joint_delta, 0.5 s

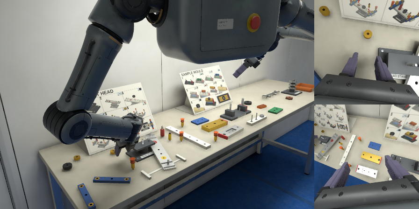R joints -39 61 43 108 -69 8 -133, 381 -482 331, 48 44 -76, 64 -77 -4, 94. L joints -1 36 -60 101 29 -56 -131, 371 187 58, 55 8 -83, 15 -99 0, 46. Torso joints 669. Base. Camera -585 478 618, 85 -42 -33, -45 -89 -3

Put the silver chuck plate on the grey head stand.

R500501500499500500500500 L527485533490474469514500 B500500500
